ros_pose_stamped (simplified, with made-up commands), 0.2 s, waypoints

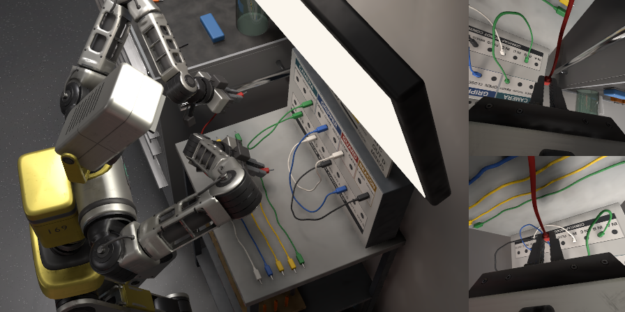R 447 6 112, 74 -8 -67, 11 99 0, 12. L 433 184 212, 71 23 -67, -31 95 0, 12. Base. Camera 123 -915 1603, 15 54 -83, 96 -28 -1
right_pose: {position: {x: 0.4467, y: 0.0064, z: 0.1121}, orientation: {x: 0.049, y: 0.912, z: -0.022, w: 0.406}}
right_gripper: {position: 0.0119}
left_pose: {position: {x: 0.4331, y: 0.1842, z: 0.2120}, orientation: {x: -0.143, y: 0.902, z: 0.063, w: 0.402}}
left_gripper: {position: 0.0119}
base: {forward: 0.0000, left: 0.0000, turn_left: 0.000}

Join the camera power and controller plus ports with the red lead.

right_pose: {position: {x: 0.5286, y: 0.0173, z: 0.1103}, orientation: {x: -0.009, y: 0.913, z: 0.008, w: 0.408}}
right_gripper: {position: 0.0000}
left_pose: {position: {x: 0.5104, y: 0.1898, z: 0.2115}, orientation: {x: -0.082, y: 0.909, z: 0.039, w: 0.408}}
left_gripper: {position: 0.0000}
base: {forward: -0.0003, left: 0.0000, turn_left: 0.000}
